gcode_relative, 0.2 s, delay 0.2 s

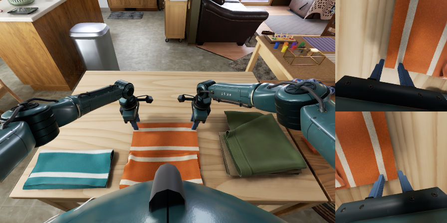R 570 -121 825, 0 12 -99, 100 -1 0, 38. L 570 145 823, 0 -9 -100, -100 2 0, 38. Base. Head 0 48. Camera 108 0 1420, 67 0 -74, 0 -100 0

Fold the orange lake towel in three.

T2 G91 G1 X0.1 Y-0.5 Z-1.4
